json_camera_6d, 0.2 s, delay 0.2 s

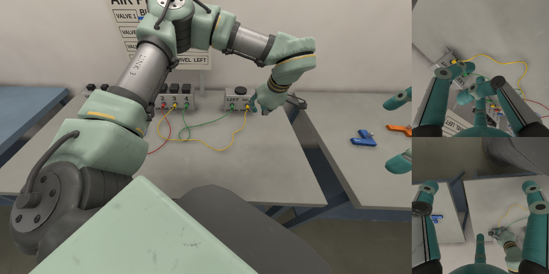R 299 6 193, 0 65 76, -80 -45 39, 142, tips 0 -82 147, 71 41 147, -71 41 147. L 203 -93 560, 2 35 94, -4 94 -34, 29, tips 0 -29 103, 17 -9 147, -17 -10 147. Base. Head 36 49. Camera 536, 0 -65 -76
{"right": {"position": [0.299, 0.006, 0.193], "rotation": [-0.596, 0.609, -0.523, -0.803, -0.453, 0.388], "gripper": 0.142, "thumb": [0.000, -0.082, 0.147], "index": [0.071, 0.041, 0.147], "middle": [-0.071, 0.041, 0.147]}, "left": {"position": [0.203, -0.093, 0.560], "rotation": [0.999, 0.029, -0.034, -0.039, 0.938, -0.345], "gripper": 0.029, "thumb": [0.000, -0.029, 0.103], "index": [0.017, -0.009, 0.147], "middle": [-0.017, -0.010, 0.147]}, "base": [0.000, 0.000, 0.000], "head": [0.637, 0.860]}

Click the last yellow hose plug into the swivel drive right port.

{"right": {"position": [0.299, 0.006, 0.194], "rotation": [-0.597, 0.609, -0.523, -0.802, -0.453, 0.388], "gripper": 0.142, "thumb": [0.000, -0.082, 0.147], "index": [0.071, 0.041, 0.147], "middle": [-0.071, 0.041, 0.147]}, "left": {"position": [0.202, -0.087, 0.542], "rotation": [0.999, 0.030, -0.031, -0.039, 0.936, -0.350], "gripper": 0.029, "thumb": [0.000, -0.029, 0.103], "index": [0.017, -0.009, 0.146], "middle": [-0.017, -0.010, 0.147]}, "base": [0.000, 0.000, 0.000], "head": [0.637, 0.860]}
